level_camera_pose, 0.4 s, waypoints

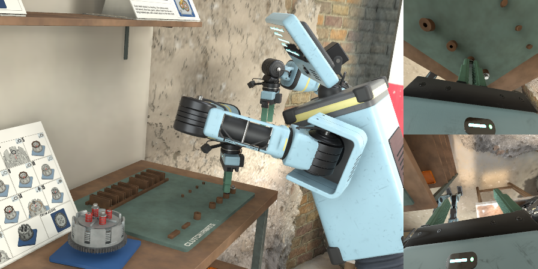R 292 411 2008, 0 100 0, 35 0 94, 100. L 129 559 1603, 0 100 0, -8 0 100, 9. Base. Camera 602, 2 24 97, 100 -9 0
R573603752500600500535500594100 L532640651500600500492500600009 B500500500

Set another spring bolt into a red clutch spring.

L532633650500600500490500599000
